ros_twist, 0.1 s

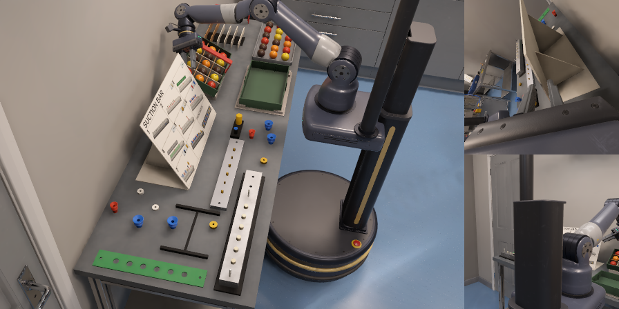R 637 79 201, -28 82 -51, 87 -1 -49, 26. Base. Camera 232 1511 1213, 11 -70 -71, -98 -19 5

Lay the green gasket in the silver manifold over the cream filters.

twist: {linear: {x: -0.035, y: -0.046, z: 0.102}, angular: {x: -0.36, y: -0.01, z: -0.09}}
gripper: {position: 0.026}
cmd_vel: {linear: {x: 0.000, y: 0.000}, angular: {z: 0.00}}
